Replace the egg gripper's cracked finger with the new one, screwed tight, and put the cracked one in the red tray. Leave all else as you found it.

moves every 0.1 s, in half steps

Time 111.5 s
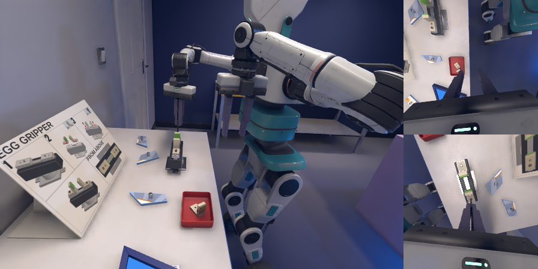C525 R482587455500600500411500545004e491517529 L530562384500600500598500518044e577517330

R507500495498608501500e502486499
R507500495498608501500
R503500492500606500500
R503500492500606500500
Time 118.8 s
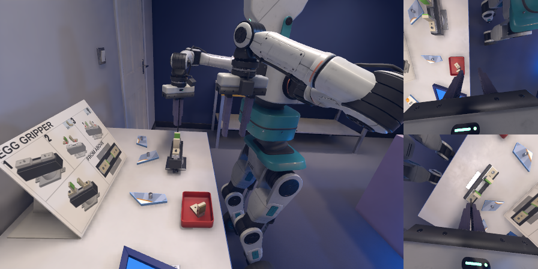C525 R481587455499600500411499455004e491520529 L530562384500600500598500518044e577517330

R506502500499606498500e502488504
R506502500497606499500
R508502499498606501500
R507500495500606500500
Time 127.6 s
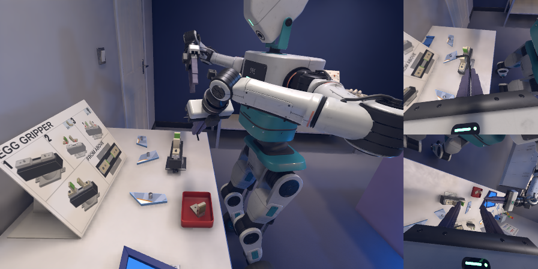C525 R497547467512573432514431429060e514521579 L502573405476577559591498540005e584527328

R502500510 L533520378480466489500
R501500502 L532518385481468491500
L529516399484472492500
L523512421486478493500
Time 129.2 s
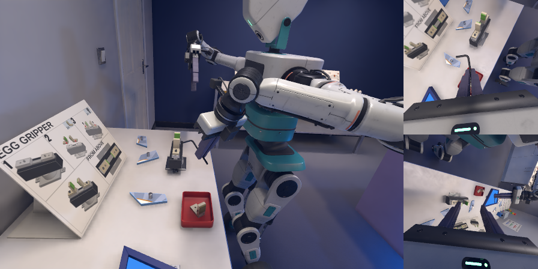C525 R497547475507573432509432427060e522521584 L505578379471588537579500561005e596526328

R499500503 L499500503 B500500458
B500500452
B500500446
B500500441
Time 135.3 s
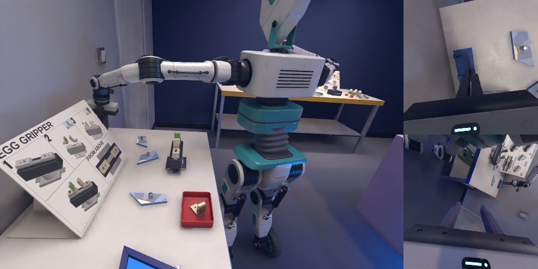C525 R581547562435573479431432477060e694521558 L390615470490599507599509507005e459526430

L499516503494500492500
L499530503490502487500
L500538500490502487500
L500534500492500492500
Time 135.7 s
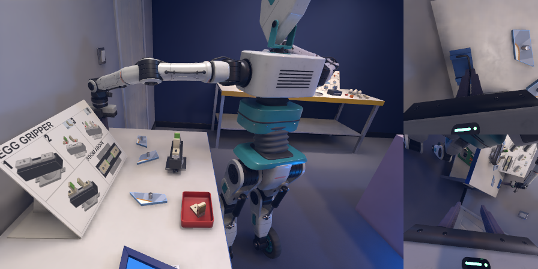C525 R581547562435573479431432477060e694521558 L389621470499600501600501506005e456530441

L500528500
L500522500500500500500
L499516498500502500525
L500508500
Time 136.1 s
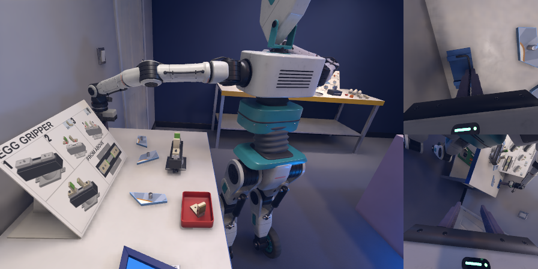C525 R581547562435573479431432477060e694521558 L389626470500600499600500506005e455532445

hold
hold
hold
hold
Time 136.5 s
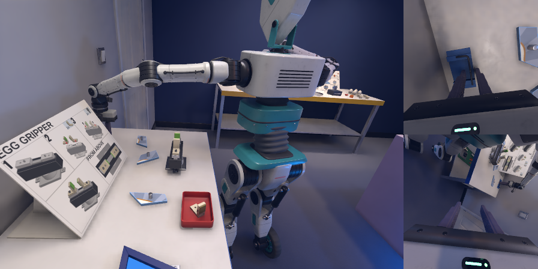C525 R581547562435573479431432477060e694521558 L389626470500600499600500506030e455532445

hold
hold
L500482500
L500458500
L504430500
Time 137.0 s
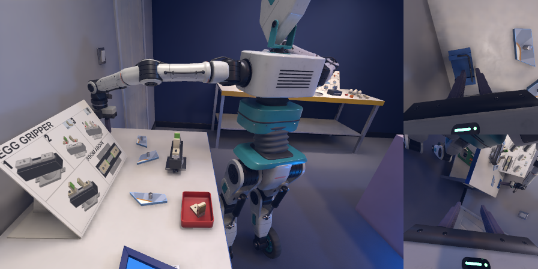C525 R581547562435573479431432477060e694521558 L389622470500600499600500506030e455531443

L513412501502500499540
L531406502502500499540
L550408501500500500540
L559416501499498498540e525494435
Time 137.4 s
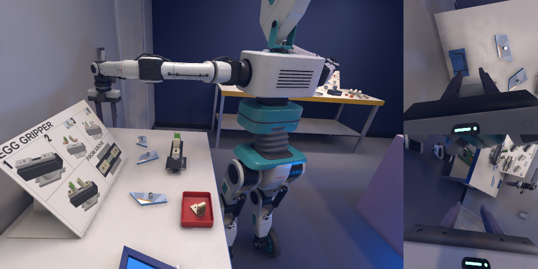C525 R581547562435573479431432477060e694521558 L397600470499600500600501506061e459526430

L562426502499498498530
L549446503499500498500
L533466501
L518484501
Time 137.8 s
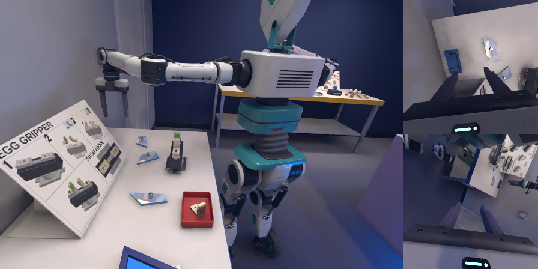C525 R581547562435573479431432477060e694521558 L407589471499600500600501506080e463526422

hold
hold
hold
hold
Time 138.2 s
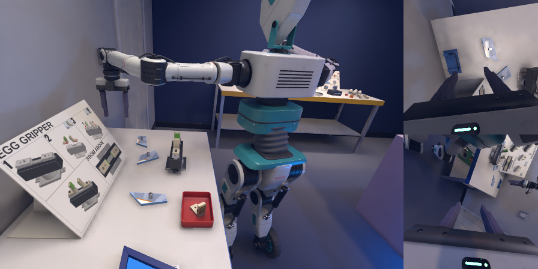C525 R581547562435573479431432477060e694521558 L407589471500600500600500506080e463526421

hold
hold
hold
hold
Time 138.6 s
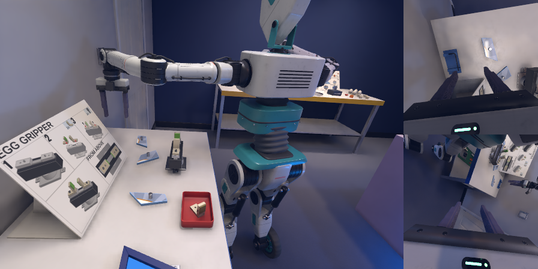C525 R581547562435573479431432477060e694521558 L407589471500600500600500506080e463526421

hold
hold
hold
hold
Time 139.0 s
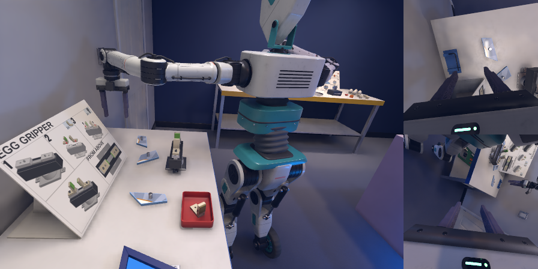C525 R581547562435573479431432477060e694521558 L407589471500600500600500506080e463526421

done
